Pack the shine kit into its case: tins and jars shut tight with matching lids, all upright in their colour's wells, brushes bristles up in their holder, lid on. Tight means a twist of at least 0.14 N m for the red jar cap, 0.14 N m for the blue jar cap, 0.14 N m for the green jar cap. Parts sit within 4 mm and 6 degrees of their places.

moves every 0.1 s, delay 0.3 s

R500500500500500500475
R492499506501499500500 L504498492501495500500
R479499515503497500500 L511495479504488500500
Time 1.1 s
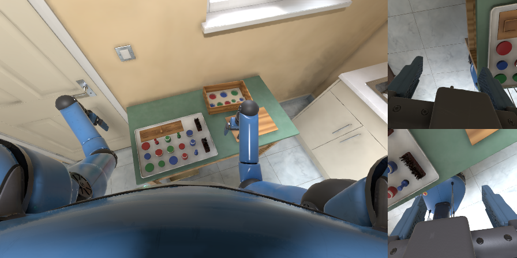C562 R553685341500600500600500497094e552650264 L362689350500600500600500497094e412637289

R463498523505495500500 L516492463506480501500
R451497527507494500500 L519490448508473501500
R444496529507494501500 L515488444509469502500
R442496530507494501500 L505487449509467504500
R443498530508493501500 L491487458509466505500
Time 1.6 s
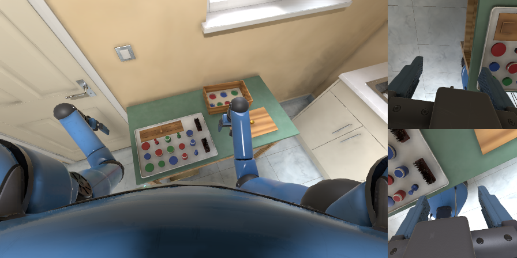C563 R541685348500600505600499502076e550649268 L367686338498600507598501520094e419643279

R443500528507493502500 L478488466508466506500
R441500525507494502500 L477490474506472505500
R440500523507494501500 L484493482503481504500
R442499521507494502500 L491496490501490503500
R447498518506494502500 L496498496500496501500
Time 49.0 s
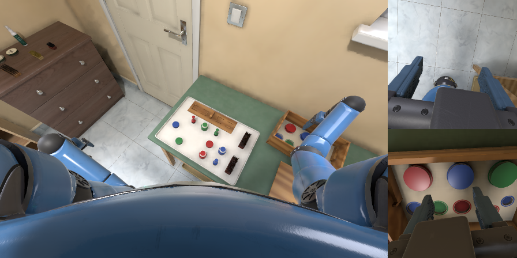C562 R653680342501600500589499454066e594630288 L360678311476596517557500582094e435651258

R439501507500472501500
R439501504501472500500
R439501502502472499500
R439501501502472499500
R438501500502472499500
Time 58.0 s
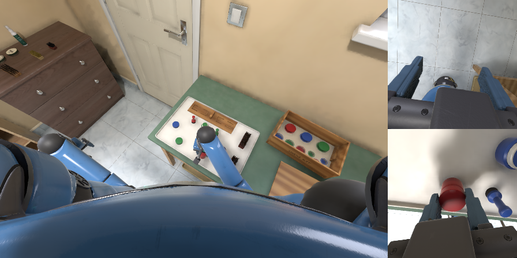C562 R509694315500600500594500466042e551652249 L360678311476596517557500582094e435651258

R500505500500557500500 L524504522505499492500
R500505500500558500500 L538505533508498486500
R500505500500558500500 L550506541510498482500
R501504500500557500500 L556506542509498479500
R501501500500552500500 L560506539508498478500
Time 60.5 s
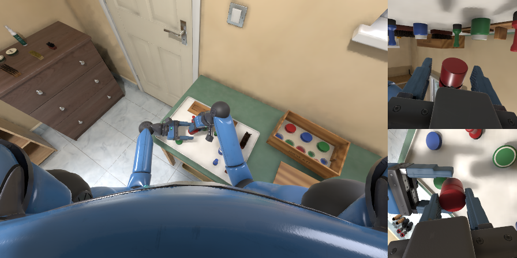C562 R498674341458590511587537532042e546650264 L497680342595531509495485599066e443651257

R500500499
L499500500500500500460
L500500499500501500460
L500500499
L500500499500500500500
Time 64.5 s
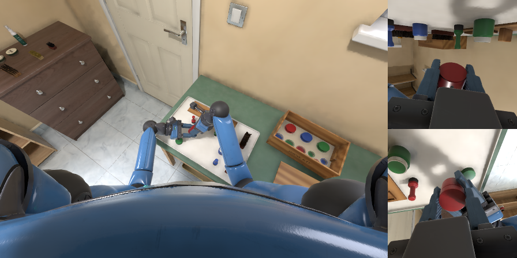C562 R498674341458590511459492409042e546650264 L500681342595530506498487599041e444651259

hold
hold
L500499499500500500500
R500500500501499500500
L500500500
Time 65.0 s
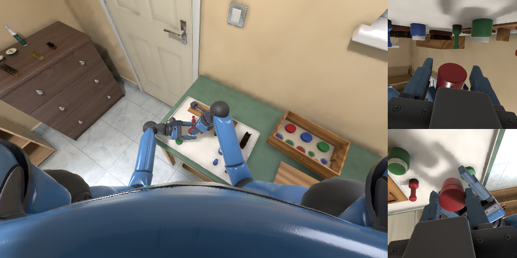C562 R498673341458590511456490411042e546650265 L500681342595530509495486599064e444651258

hold
hold
R515498502499501499500 L486495499
R531497505498502498500 L470491498
R545497508499502497500 L458490498502500502500
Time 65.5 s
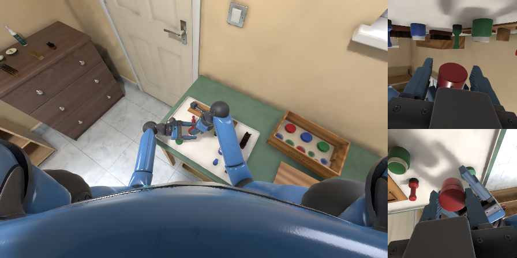C562 R498674341458590511457491410042e546650264 L500681342595530509495486599064e444651258

R554497510499501495500 L450491499505500506505
R558497507499500495500 L444496504511499514500
R559496505501500495500 L442503510517499521500
R559496505504500494500 L438507512518499524500
R558496505506500494500 L435508511516499526500
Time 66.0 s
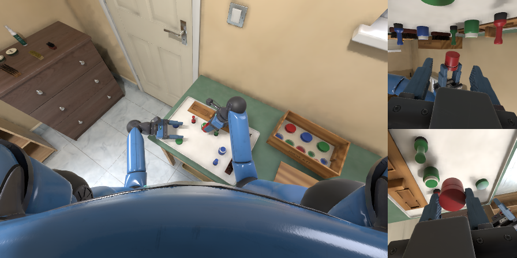C562 R520672345463592510454491411042e549650266 L479677342593536512496480598064e443651257

R559497504507501494500 L433508506514500527500
R561497502507501493500 L431508501512500527500
R561498499506501491500 L430507497510500527500
R562498497504501491500 L431505494508501527500
R561497495503501491500 L439503493505501524503
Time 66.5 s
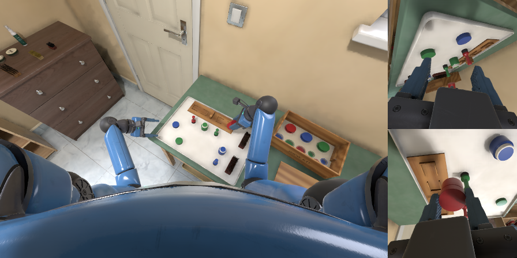C562 R552671347472594519453504412042e554650266 L444680347568568529511452587069e440651259

R560496494502502490500 L449501493504501520500
R560496492500502490500 L465500494503501515500
R560497489499501490500 L480500496501501509494
R559498486498501491500 L490500499
R559499483496502492500 L497500500500500502500
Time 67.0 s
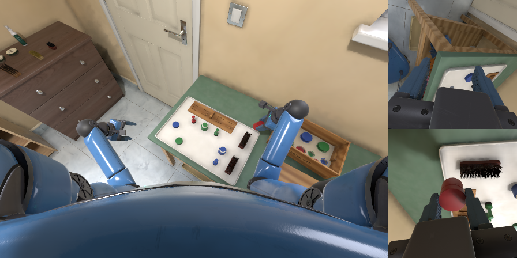C562 R586669345488596525453517413042e560649266 L412682343535586538533451580072e438651259

R559498480495502492500 L500500500501500501504
R558497478495502493500
R556498476494501494500
R554499475494501495500
R549499477494501497500
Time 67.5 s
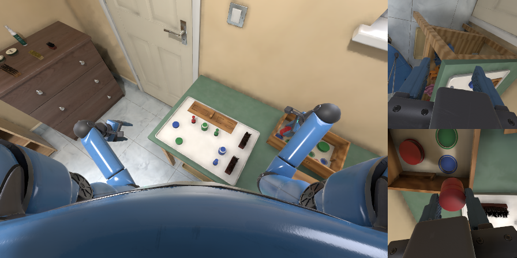C562 R618668335503598519453519414042e569647269 L408683343530587539537452580072e438651259

R542499480494501498500 L500499500499500500514
R530499486496500499500
R518499492498500500500 L500500500500500500486
R508499497
R502499499499500499500
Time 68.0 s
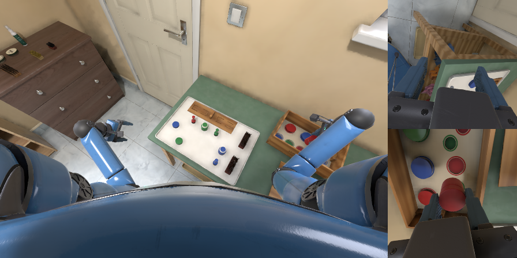C562 R644668323508599509453512413042e581643272 L408682343530587538537452580080e437651259

R500499500
hold
hold
hold
R499512500497500504500
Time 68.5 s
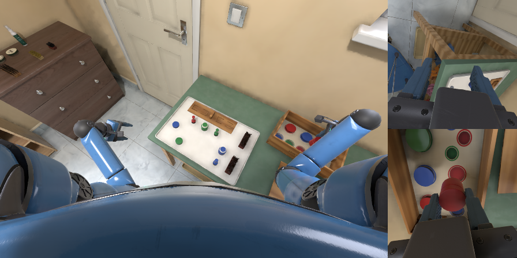C562 R648668322509599507453510412042e584642273 L408682343530587538537452580066e438651259

R498524500495499507500
R498531500496499506500
R499533500497500503500
R499531499
R499525499500500500500
R500517499
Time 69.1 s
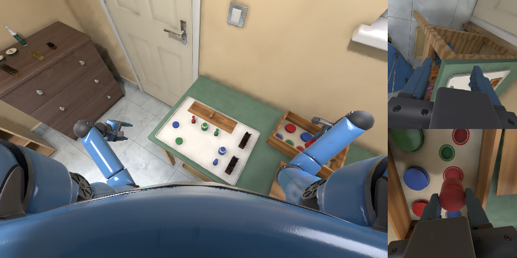C562 R647677322501600501453502412042e586641274 L408682343530587538537452580066e438651259

R500510500
R500505500
hold
hold
hold
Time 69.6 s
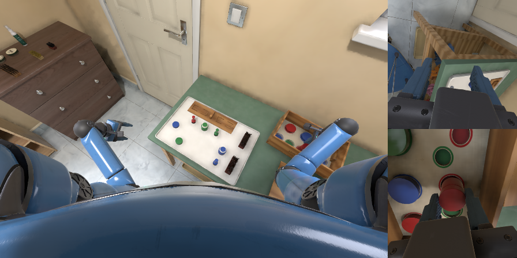C562 R647690322500600500453500412042e584642273 L408682343530587538537452580066e438651259

hold
R500502501
R500504501
R500503501
R500503500
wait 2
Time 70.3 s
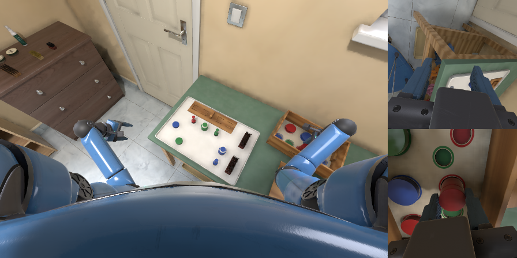C562 R647691322500600500453500412042e584642273 L408682343530587538537452580066e438651259

R500499500
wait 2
R500502500
R500504500500499500514
R500503500500499500509
hold
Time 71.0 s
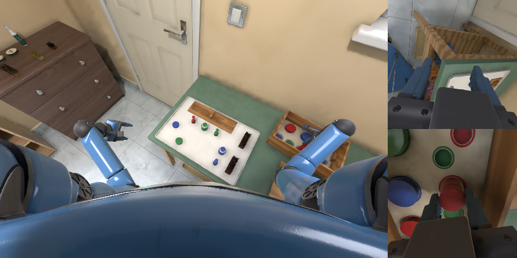C562 R647692322500600500453500412042e584642273 L408682343530587538537452580066e438651259

hold
hold
hold
R499497500
R499484501
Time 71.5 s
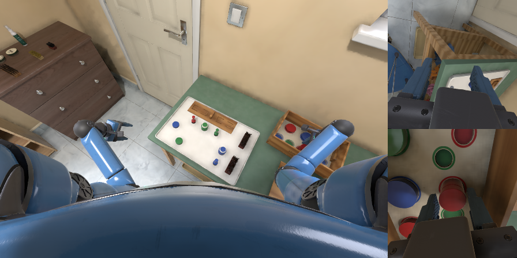C562 R647693322500600500454500411051e584642273 L408682343530587538537452580066e438651259

R496471502500497500500
R483466508500487500500
R468470515500476500503
R455483522501467499500
R446495526501460498500
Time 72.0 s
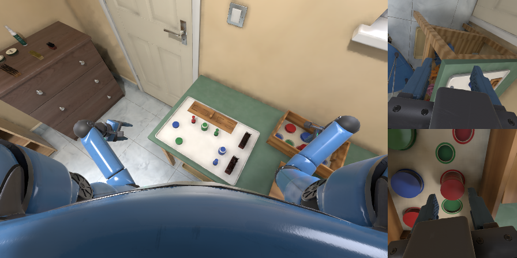C562 R645685323501600500458500409051e584641274 L408682343530587538537452580066e438651259

R442500524501457498500
R442499521502456498500
R441499520502457498500
R439500519501458498500
R438501517500458498500
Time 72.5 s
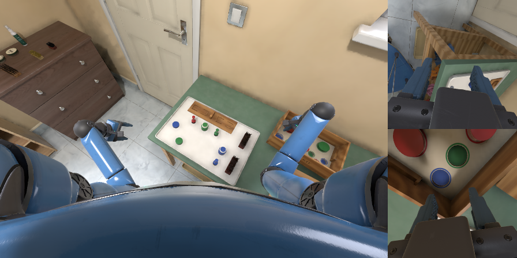C563 R618678335503600503527502404054e572645273 L408682343530587538537452580066e438651259

R438501515500458499500
R437502512500458499500
R437503510499458499500
R438505508498458499500
R438505507498459500500
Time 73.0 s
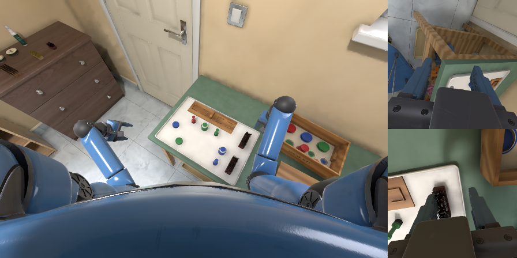C562 R585678345503600507588501453054e560648270 L408682343530587538537452580066e438651259

R436505504498458500500
R435504502498458500500
R435504500498458500500
R435504498498458500500
R434505496498458499500
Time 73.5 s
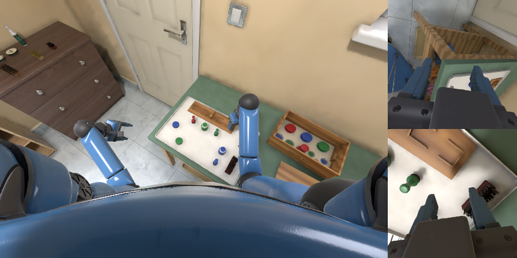C562 R550681348501600505595498531054e552649270 L408682343530587538537452580066e438651259

R434506494497458499500
R437509491498458500500
R441512489499458501500
R442516486500458501500
R443518485500458501500
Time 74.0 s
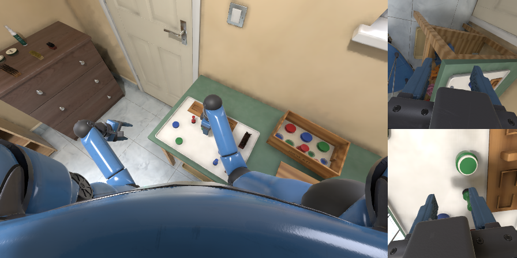C562 R514684346501600500543500590054e542647274 L408682343530587538537452580066e438651259

R447519486500461501500
R454518488500467501500
R467513491500476501500
R480508494500485501500
R491504498500493501500
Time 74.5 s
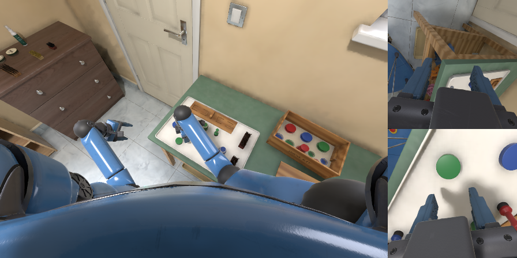C562 R483693339501600500468500595054e532645275 L408682343530587538537452580066e438651259

hold
R500500500
hold
R500501500
R500508500
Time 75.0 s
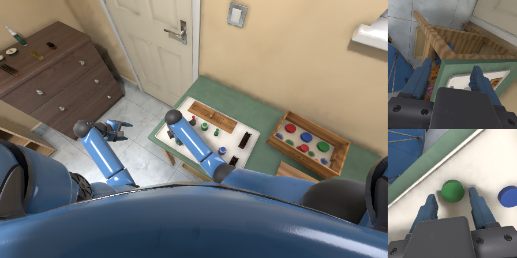C562 R476696336500600500450500587054e527644276 L408682343530587538537452580066e438651259

R501515500
R502514500
R501510500
R500505500
hold
hold
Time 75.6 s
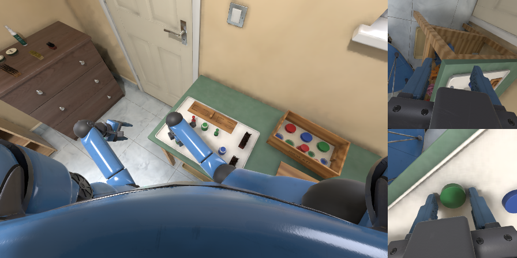C562 R476701337500600500450500587054e528644276 L408682343530587538537452580066e438651259

R500500500500500500460
R500500500500500500460
R500500500500500500460
hold
hold
R500499500500500500460
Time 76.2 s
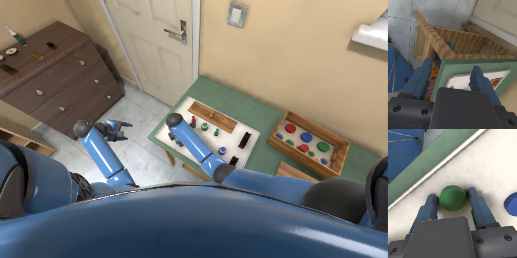C562 R476702337500600500450500587054e528644276 L408682343530587538537452580066e438651259

R501499500500500500490
R501500500500500500490
R500500499500500500490
hold
hold
hold
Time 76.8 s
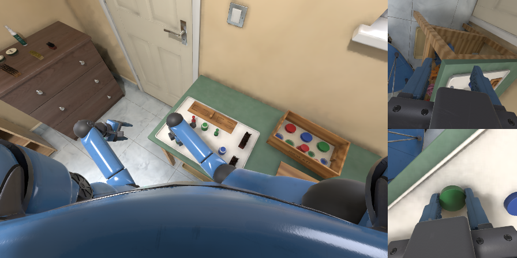C562 R476702337500600500450500587042e528644276 L408682343530587538537452580066e438651259

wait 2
R506486504500495500500
R513472510500489500500
R527468518500478500500
R541470526500467499500
R549476529500462499500
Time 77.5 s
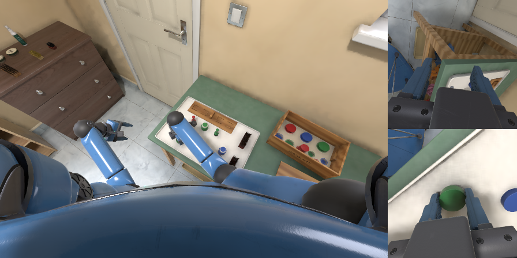C562 R478698338500600500446500584042e528644276 L408682343531587538537452580066e438651259

R550482530500459500500
R548490528500460500500
R543496524501465499500
R532499517501475499500
R520500510500484500500
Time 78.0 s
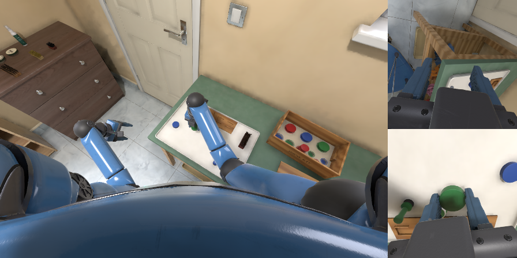C562 R501685352499600500405499532042e534643281 L408682343531587538537452580066e438651259

R509500504500492500500
R502500501
hold
hold
R500508499
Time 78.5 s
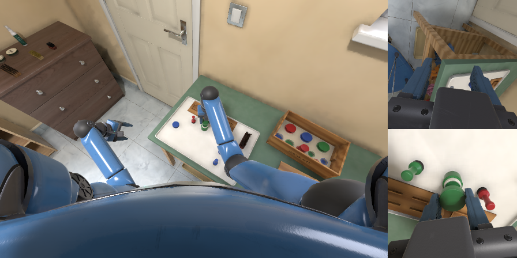C562 R514684359500600500400500498042e539643285 L408682343530587538537452580066e438651259

R500517499
R500518499
R499514499
R500510500
R500507500
hold
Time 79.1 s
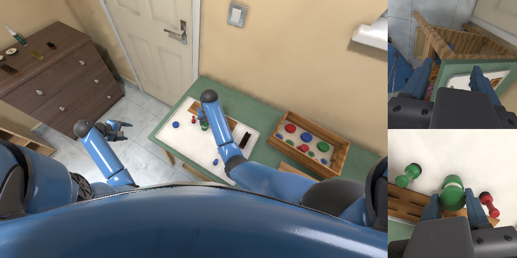C562 R514690359500600500400500498042e539643284 L408682343530587538537452580066e438651259

hold
R501503500500524500500
R501504501500548500500
R501505501500556500500
R501505501500557500500
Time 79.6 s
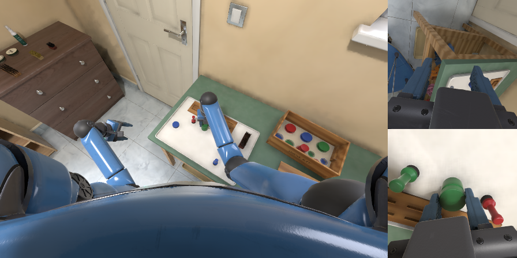C562 R514693359500600500400500498042e539643283 L408682343530587538537452580066e438651259

R501505500500558500500
R501505500500558500500
R501505500500558500500
R501505501500557500500
R501505501500557499500
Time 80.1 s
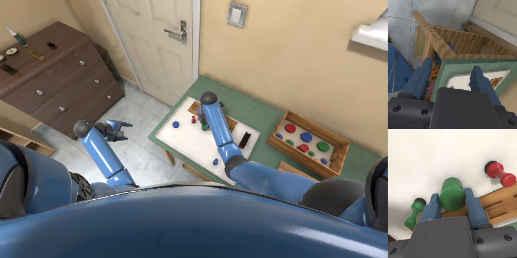C562 R514693359500600500445500584042e539643284 L408682343530587538537452580066e438651260

R501505501500558499500
R501505501500558500500
R501505501500558500500
R501505500500557500500
R501505500500557500500
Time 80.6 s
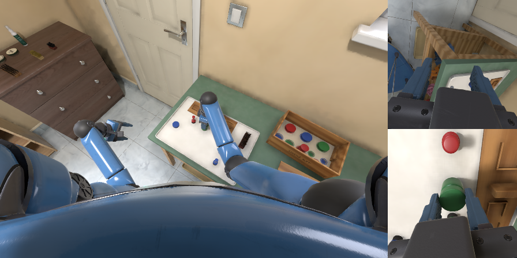C562 R514693359500600500549500587042e539643284 L408682343531587538537452580066e438651260

R501505500500558500500
R501505500500558500500
R500505500500557500500
R500505500499557500500
R500505500499558500500
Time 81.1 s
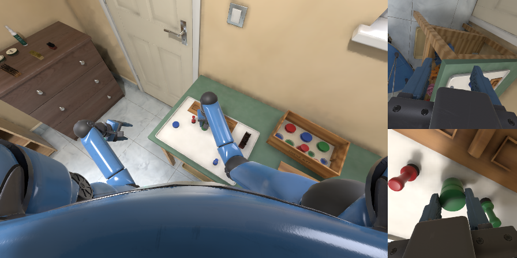C562 R514694359500600500600500496042e540643284 L408682343531587538537452580066e438651260

R501505500500558500500
R500505500500557500500
R500504500500557500500
R500504500500558500500
R500504500500558500500
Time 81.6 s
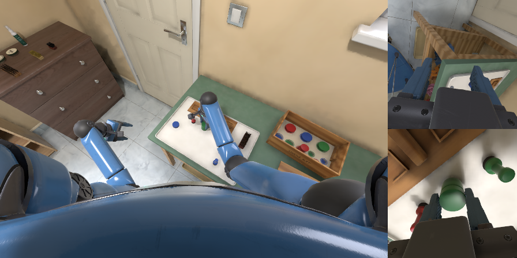C562 R514694359500600500543500409042e539643284 L408682343530587538537452580066e438651260

R500503500500557500500
R500501500500553501500
R500491499500530501500
R498480497501502502500
R495478494502480504500
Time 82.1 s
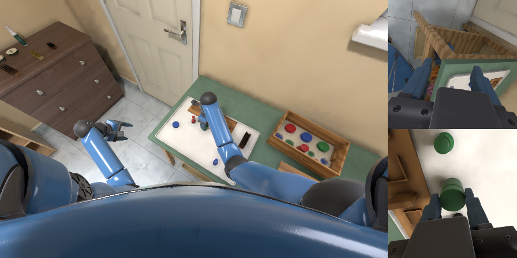C562 R514694359500600500440500420042e539643284 L408682343530587538537452580066e438651259

R493483490503465506500 L502499499500500499500
R490487488505457507500 L516499502499499494500
R489489489507454507500 L533499506497499488500
R489490488508453507500 L552498509496499481500
R489489488510453507500 L566496510495499476500
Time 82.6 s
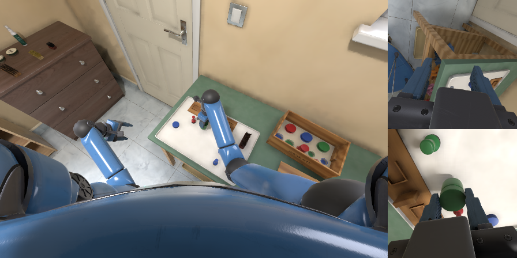C562 R512686356494600502443498418042e540645281 L409682343531587538536452580066e438651259

R489490487512453506500 L571495506492499473500
R489490487513453505500 L571493501490499472500
R489490487515454505500 L569492497488500472500
R490490487516454505500 L566491493486501472500
R489490488518455505500 L565491489483501473500
